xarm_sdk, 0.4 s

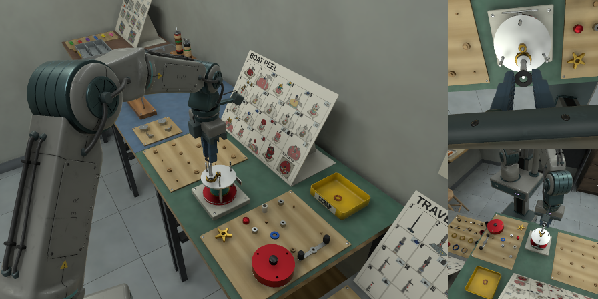R 435 443 167, -1 0 -100, 21 -98 0, 22. Camera 266 -257 731, 23 76 -61, 94 -33 -5
arm.set_servo_cartesian([435.4, 442.6, 166.9, -180.0, 0.4, 12.1])
arm.set_gripper_position(169)

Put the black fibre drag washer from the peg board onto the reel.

arm.set_servo_cartesian([435.0, 442.7, 150.2, -180.0, 0.4, 12.1])
arm.set_gripper_position(106)
